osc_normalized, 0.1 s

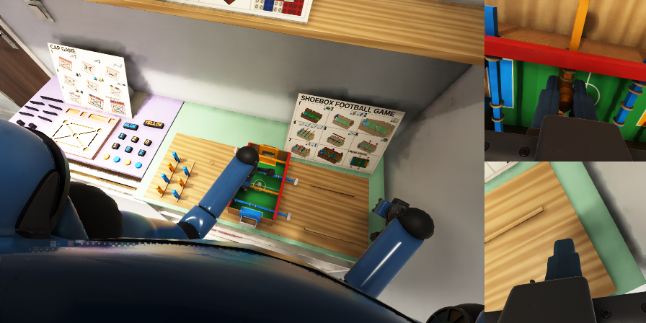R 429 -383 196, 47 -16 -87, -31 -95 1, 0. L 436 98 80, 0 0 -100, 100 -2 0, 17. Base. Camera 93 18 923, 46 13 -88, 28 -96 0

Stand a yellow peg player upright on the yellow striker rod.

[0.000, 0.000, 0.000, 0.000, 0.000, 0.000, 1.00, -0.001, -0.001, 0.003, 0.000, 0.000, 0.000, 0.32, 0.000, 0.000, 0.000]
